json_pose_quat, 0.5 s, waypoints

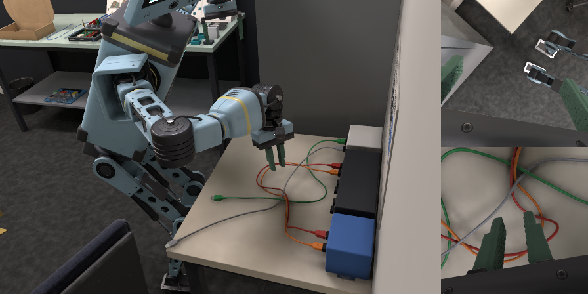R 478 -346 95, 10 -16 -98, -86 -51 0, 22. L 309 95 323, 9 -32 -94, -97 -26 0, 110. Base. Camera 483 -1288 819, -14 81 -56, 99 9 -11
{"right": {"position": [0.478, -0.346, 0.095], "rotation": [0.046, 0.864, -0.494, 0.085], "gripper": 0.022}, "left": {"position": [0.309, 0.095, 0.323], "rotation": [0.100, 0.783, -0.599, 0.133], "gripper": 0.110}, "base": [0.000, 0.000, 0.000]}

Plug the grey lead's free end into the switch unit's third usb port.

{"right": {"position": [0.358, -0.435, 0.093], "rotation": [0.087, 0.639, -0.761, 0.070]}, "left": {"rotation": [0.099, 0.783, -0.599, 0.132]}}
